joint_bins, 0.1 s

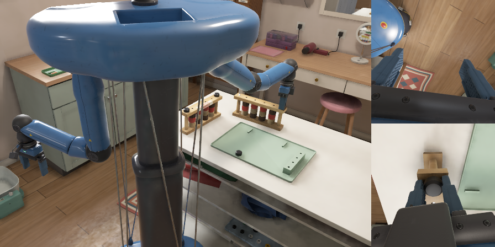R joints 62 48 48 0 -96 68, 365 -760 943, 0 0 -100, -76 65 0, 31. L joints 62 -9 118 0 -109 -102, 219 472 864, 0 0 -100, 64 77 0, 94. Torso joints 721. Base. Camera -1007 152 1768, 82 -23 -52, -26 -97 2

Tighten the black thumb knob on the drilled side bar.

128 128 128 128 128 148 0 128 128 128 128 128 128 255 128 128 128 128
